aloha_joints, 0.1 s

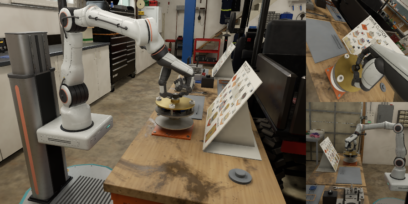R joints 24 4 97 15 72 -88, 596 -101 134, 0 0 -100, 85 53 0, 14, tips 21 41 155, 29 91 157, 9 62 99, -14 58 89, -30 58 80. Torso joints 317. Base. Camera 718 -954 419, -23 91 -33, 97 25 1
[0.414, 0.064, 1.693, 0.258, 1.254, -1.528, 0.10, 0.021, 0.041, 0.155, 0.029, 0.091, 0.157, 0.009, 0.062, 0.099, -0.014, 0.058, 0.089, -0.030, 0.058, 0.080, 0.317, 0.000, 0.000, 0.000]

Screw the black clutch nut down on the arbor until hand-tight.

[0.414, 0.064, 1.693, 0.257, 1.254, -1.528, 0.04, 0.006, 0.048, 0.155, 0.042, 0.084, 0.157, 0.009, 0.062, 0.099, -0.014, 0.058, 0.089, -0.030, 0.058, 0.080, 0.317, 0.000, 0.000, 0.000]
